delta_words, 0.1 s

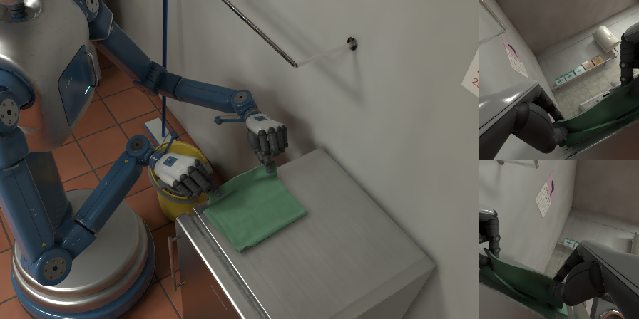R -20 1265 973, 73 56 -39, 36 -81 -47, 0, tips 23 50 178, 25 70 178, 9 64 90, -15 61 80, -31 59 73. L 153 1268 1084, 26 55 -79, -29 83 48, 0, tips 19 -46 176, 25 -66 176, 9 -64 89, -14 -61 80, -32 -59 73. Camera 2176, 3 75 66, 100 -4 0

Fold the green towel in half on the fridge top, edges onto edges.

R right 15 up 27 near 23 tipaway 1t500519494i502487495m500500499r500501499l500501499 L right 13 up 23 near 20 tipaway 1 cw 1 tipleft 1t506476492i504523488m500500500r500500500l501500500
